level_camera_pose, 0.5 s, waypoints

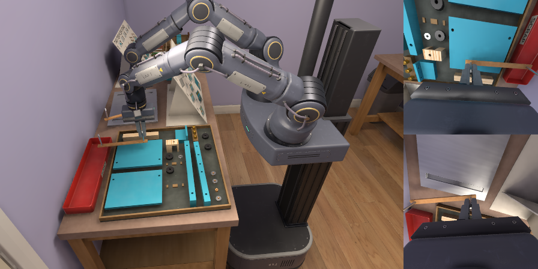R -270 607 1004, 0 100 0, 88 0 48, 5. L -229 612 781, 0 100 0, -99 0 -16, 5. Base. Camera 713, 0 62 78, 100 0 0
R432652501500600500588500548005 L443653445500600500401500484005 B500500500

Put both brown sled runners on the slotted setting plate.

R434659504500600500598500518001 L443653445500600500401500484000
